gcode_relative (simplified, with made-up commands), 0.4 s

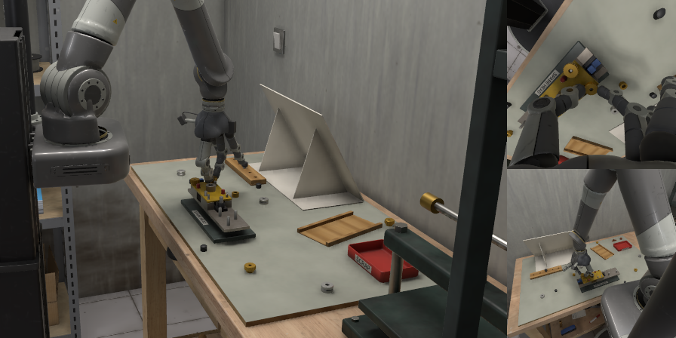R 407 213 108, 0 0 -100, 63 78 0, 20, tips 0 -23 176, 30 120 161, 0 20 178, -30 117 163. Base. Camera 54 -1498 707, 25 91 -32, 97 -25 3

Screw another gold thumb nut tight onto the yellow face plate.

G91 G1 X-0.4 Y0.0 Z-0.1 A0.0 B0.0 C-6.6 S3.1
M100 (thumb) 0.0 4.6 -1.2
M100 (index) 0.0 -10.6 7.2
M100 (middle) 0.0 -5.2 -1.7
M100 (ring) 0.0 -7.6 5.9
